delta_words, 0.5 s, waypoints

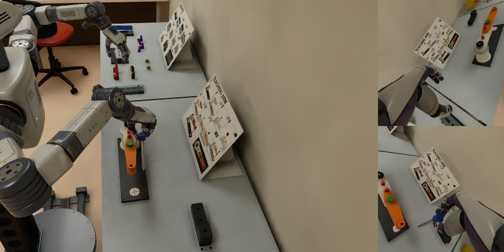R -113 761 830, 3 100 0, 75 -2 66, 16, tips 15 31 124, 24 62 125, 6 62 125, -10 43 56, -22 42 51. L -292 814 1418, 0 100 0, -91 0 40, 65, tips 15 -7 125, 24 -87 126, 7 -87 126, -10 -41 66, -22 -39 60. Base. Camera 1119, 4 65 76, 100 -6 0

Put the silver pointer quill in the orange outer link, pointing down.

R left 54 down 8 away 33 ccw 1 close 15t500511497i499495499m500493497r500500500l501500500 L right 0 close 1t500500500i500500500m500499500r500500500l500500500 B500500500
